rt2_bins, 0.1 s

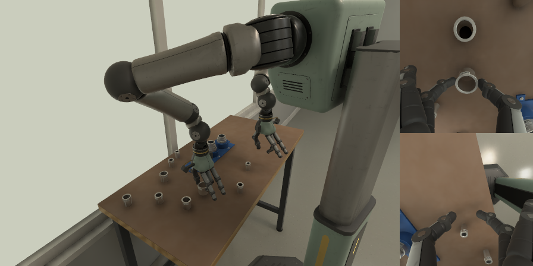R 284 -97 86, -2 0 -100, -100 0 2, 38, tips 0 -29 145, 23 103 129, 0 27 146, -23 103 129. L 307 262 54, -2 1 -100, 100 1 -2, 38, tips 0 30 145, 23 -93 137, 0 -26 146, -23 -93 136. Base. Camera -272 716 645, 71 -55 -44, -63 -77 -5

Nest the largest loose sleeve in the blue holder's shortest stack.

0 128 128 128 128 128 128 179 128 128 128 128 128 128 128 128 128 128 128 128 133 124 139 128 128 128 207 128 128 128 128 130 129 128 128 128 128 130 129 128 128 128
